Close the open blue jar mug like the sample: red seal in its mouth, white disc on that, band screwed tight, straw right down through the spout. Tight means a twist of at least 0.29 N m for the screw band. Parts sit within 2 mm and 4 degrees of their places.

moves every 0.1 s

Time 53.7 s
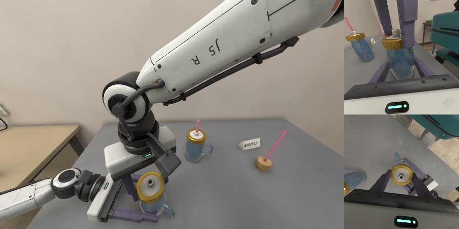C533 R486590289500600499413499451074e550486277 L491608288596527495495500400080e372570243

hold
hold
hold
hold
hold
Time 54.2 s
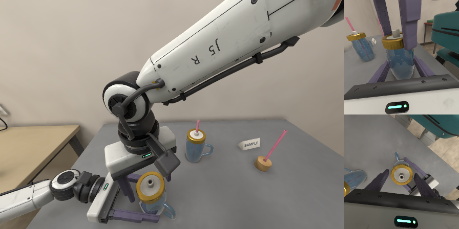C533 R486590289500600499412499452091e550486277 L491608288596526497497500400080e372570243

R501493499
R501485498
R503477499
R508472500
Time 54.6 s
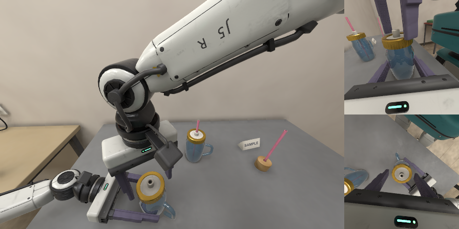C533 R486586288500600499412500452091e553484275 L491608289596526497497500400080e372570243

R519469503
R531470506499500500496
R539476510
R543483512500500499492
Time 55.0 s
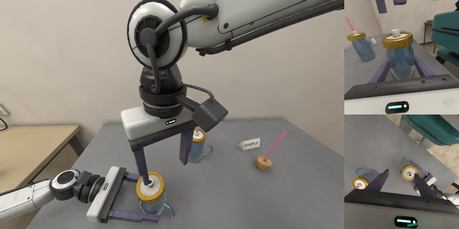C533 R497572290499600499412499452090e568482272 L491608289596526497497500400080e372570243

R544488514500500499492e544509499
R545490515500500499492e544513500
R546492515500500499492e544517500
R546494514500500499492e543521500
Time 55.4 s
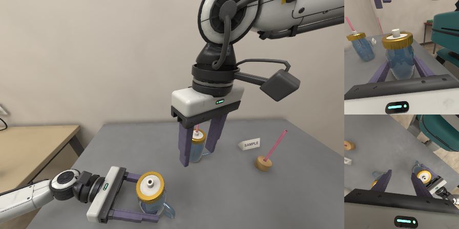C533 R519566297499600499412499452071e589487271 L491608288596527497497500400080e372570243

R546495514500500499492e540521497
R546495514500500499492e538525497
R546495515500500499492
R546495516500500499492
